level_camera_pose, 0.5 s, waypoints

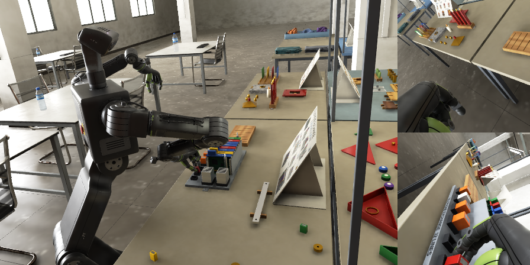R -82 707 1378, 48 87 12, 29 -28 92, 9, tips 15 35 124, 24 58 125, 6 59 125, -10 43 56, -22 42 51. L -280 420 1789, 0 100 -1, -69 0 -72, 35, tips 15 -12 124, 15 -81 126, 6 -43 74, -10 -41 66, -22 -39 59. Base. Camera 756, -4 36 93, 100 10 0
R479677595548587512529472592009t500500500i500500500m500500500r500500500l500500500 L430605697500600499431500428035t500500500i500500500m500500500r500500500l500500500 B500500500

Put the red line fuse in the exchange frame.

R480678595529596500533490594000t502516494i498491497m499492496
